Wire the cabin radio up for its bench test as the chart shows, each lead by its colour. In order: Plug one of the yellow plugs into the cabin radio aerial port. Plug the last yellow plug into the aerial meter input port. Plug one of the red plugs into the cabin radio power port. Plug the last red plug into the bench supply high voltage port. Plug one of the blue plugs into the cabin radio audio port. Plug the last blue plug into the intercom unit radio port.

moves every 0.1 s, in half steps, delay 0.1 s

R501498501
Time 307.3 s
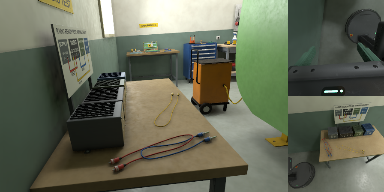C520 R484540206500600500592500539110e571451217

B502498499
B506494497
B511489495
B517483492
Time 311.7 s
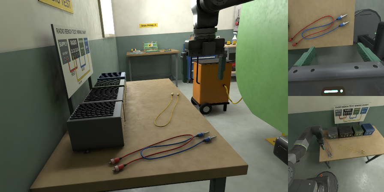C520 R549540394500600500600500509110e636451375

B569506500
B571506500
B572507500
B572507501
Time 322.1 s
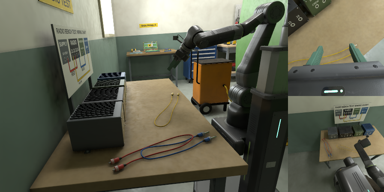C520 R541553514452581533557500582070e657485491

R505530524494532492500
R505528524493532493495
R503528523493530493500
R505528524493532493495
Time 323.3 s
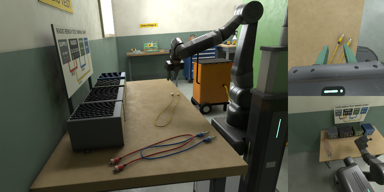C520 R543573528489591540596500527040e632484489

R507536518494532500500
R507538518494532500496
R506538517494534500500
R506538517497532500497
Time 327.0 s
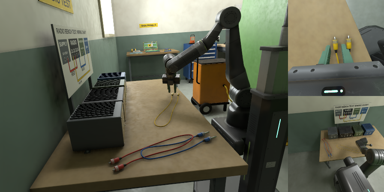C520 R545597535510594532596500471028e610488493

R501510501
R501510501
R501508499
R500506500
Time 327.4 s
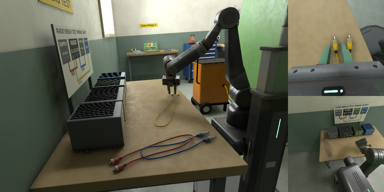C520 R545599535510594532596500471028e609488493

R500504500
R501504501
R503502500
R503502500
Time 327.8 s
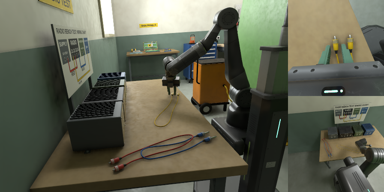C520 R545601535510594532596500471028e608489493

hold
R501502499
R501502499
hold
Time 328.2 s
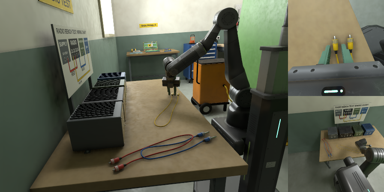C520 R545601535510594532596500471028e607489493

R501502501
hold
hold
R503500500
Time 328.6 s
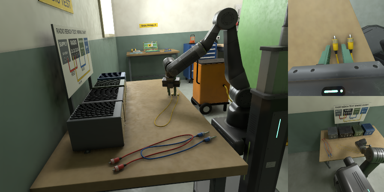C520 R545602535510594532596500471028e607489493

hold
R501500501
hold
R500502500
hold
R503502500
R503502500
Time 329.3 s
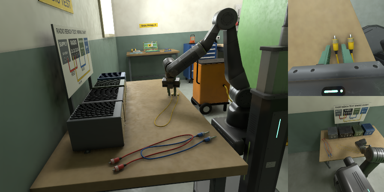C520 R545602535510594532596500471028e607489493

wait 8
R501500501500500500472
hold
hold
hold
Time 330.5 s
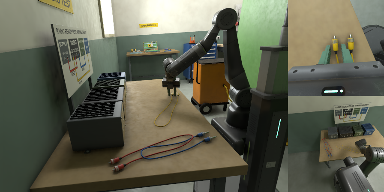C520 R545602535510594532596500471015e606489493

R503498500
hold
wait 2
R499490501499498501500
R496478501500494503500
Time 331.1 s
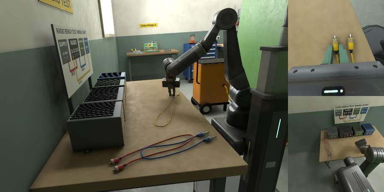C520 R545602535510594532596500471015e607489493

R493462502501488501500
R489450500500482500500
R484444502500478500500
R479446502500474500500
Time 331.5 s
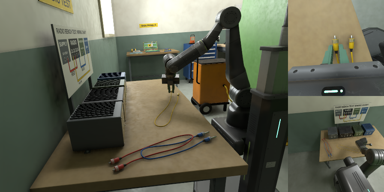C520 R543595535506594533598501479015e611488492

R472458498500470500500
R467470493500468500500
R466476492500468500500
R463476489500470500500
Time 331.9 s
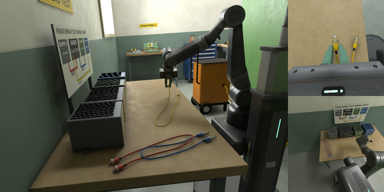C520 R537586534499594534600500501015e615487492

R463480484500470500500
R460482481501468501500
R460484478501468501500
R459484477499470501500
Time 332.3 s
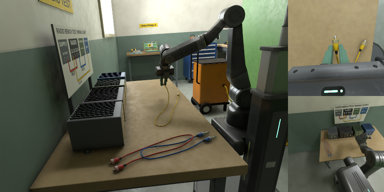C520 R527581530491594533596500527015e613487491

R460488475499470501500
R460490475500468500500
R463492472500468500500
R463494472499470501500
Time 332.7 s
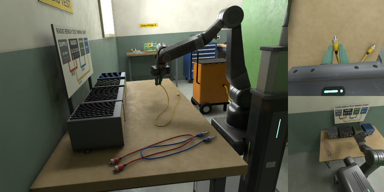C520 R519579525484594530589500546015e611487490

R466496472499470501500
R468496469500468500500
R473498468500468500500
R475500468500470500500
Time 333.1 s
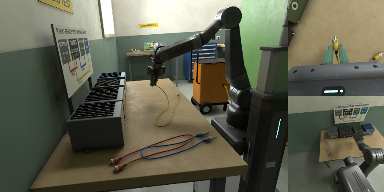C520 R512578519478594525576500565015e609488489

R477502464500470500500
R478504459499468501500
R480504458499468501500
R480504455500470500500
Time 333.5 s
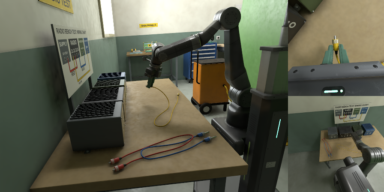C520 R506579511472594520559500581015e607489487

R480506452500470500500
R481508451499470501500
R481508448499468501500
R481508442500468500500
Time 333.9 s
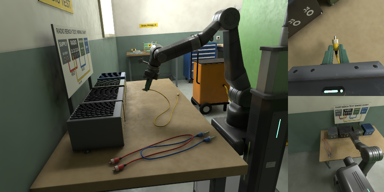C520 R501580500468594513539501592015e605490485

R478510437500470500500
R476508435500472500500
R476510435500476500500
R476514435499478501500
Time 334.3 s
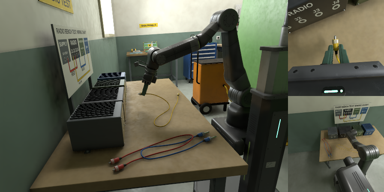C520 R496583485467594505514500599015e600492481

R476516435497480500500
R479518435499482499500
R479520435500486500500
R481522437500488500500
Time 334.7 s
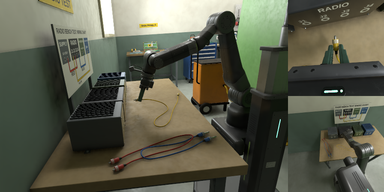C520 R490587471467594500500500600015e594495476

R484518442499490499500
R487516451499492499500
R491510463500494500500
R495506476500496500500
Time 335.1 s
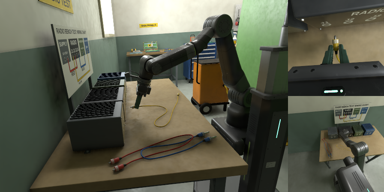C520 R487591458468595498493500600015e589498471

R497502489
R500500497
hold
hold
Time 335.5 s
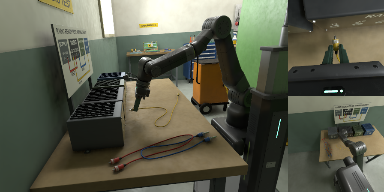C520 R486592456468595497492500600015e589498471

hold
hold
R501498504
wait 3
R499498501
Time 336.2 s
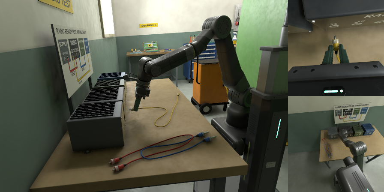C520 R486591456468595497492500600015e589498471

R494498503500498503500
R490498504
R490496504
R492496500
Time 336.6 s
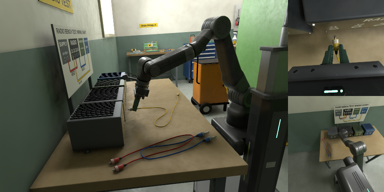C520 R484591457467594497491500600015e588499471

R493496499
R493498499
R493498502
R496498501
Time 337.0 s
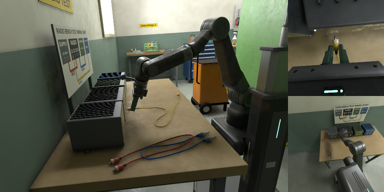C520 R482591456467594497491500600015e586500470

R497498500
R499500501
R499500501
hold
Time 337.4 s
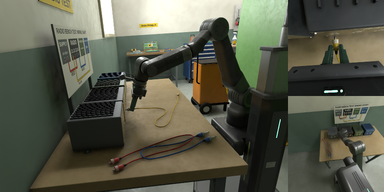C520 R481591456467594497491500600015e586500470

R500498503
R497498503
R497500503
R499500501
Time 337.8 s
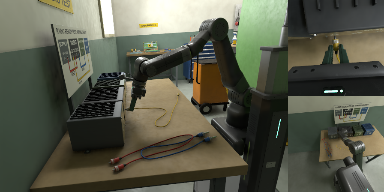C520 R481591456467594497491500600015e585500470

R499498501
hold
R497498503
R497498503
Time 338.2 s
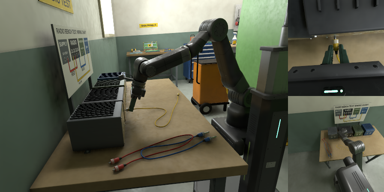C520 R480591456467594497491500600015e584501470

R497498503
R497498503
R497498503
R496498501
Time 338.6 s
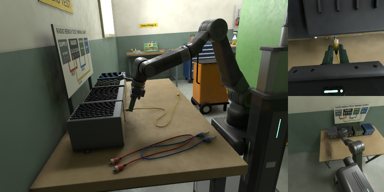C520 R480591456467594497491500600015e584501470

R494498503
hold
R501498501500500500500
hold
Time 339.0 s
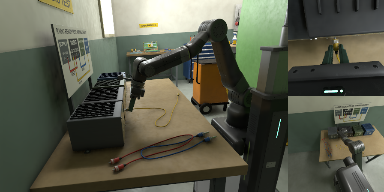C520 R479591456468595497491500600015e584501470

hold
R501498504500500503500
hold
hold
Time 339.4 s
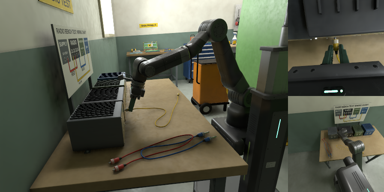C520 R479591456467594497491500600015e584501470

hold
R500496503
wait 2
R497498503
hold
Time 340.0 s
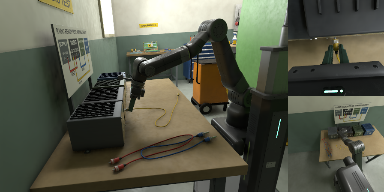C520 R479591456467594497491500600015e584501470

R496498501
R494498503
R493498502
hold
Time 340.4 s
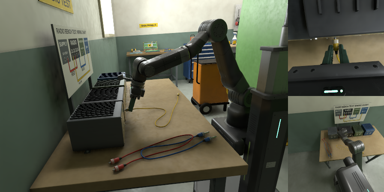C520 R479591456468595497491500600015e583502470

hold
R493498502
R492498500
hold
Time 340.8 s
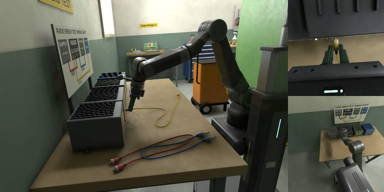C520 R479591456468595497491500600015e583502470

R492498503
R490498502
hold
R493498502
